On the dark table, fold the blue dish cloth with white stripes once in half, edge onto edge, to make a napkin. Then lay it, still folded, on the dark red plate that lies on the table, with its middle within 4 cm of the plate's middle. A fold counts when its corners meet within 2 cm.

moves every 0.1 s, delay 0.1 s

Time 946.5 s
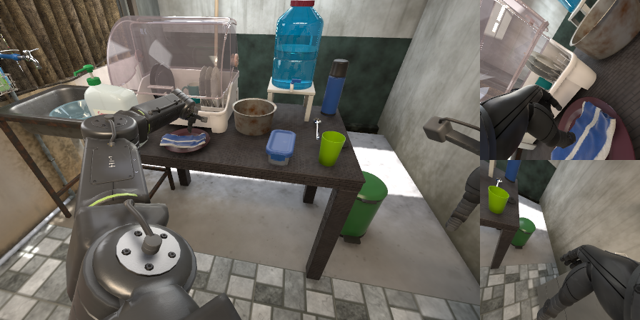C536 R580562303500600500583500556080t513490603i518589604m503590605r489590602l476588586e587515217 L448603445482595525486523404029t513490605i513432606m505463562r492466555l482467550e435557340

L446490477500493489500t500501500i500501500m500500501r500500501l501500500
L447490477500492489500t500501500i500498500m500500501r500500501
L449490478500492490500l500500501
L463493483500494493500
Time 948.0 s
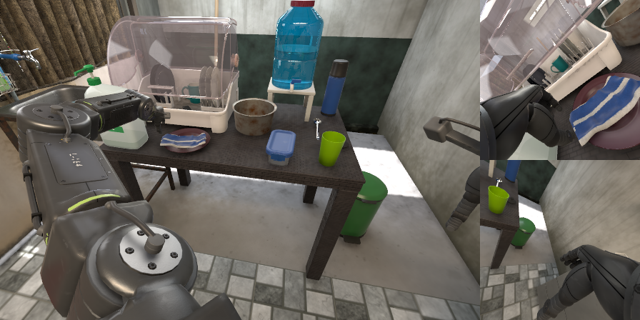C536 R580562303500600500583500556080t513490603i518589604m503590605r489590602l476588586e587515218 L424599435496597524502524403025t513486605i513435605m505463562r492466556l482467550e420547328

done
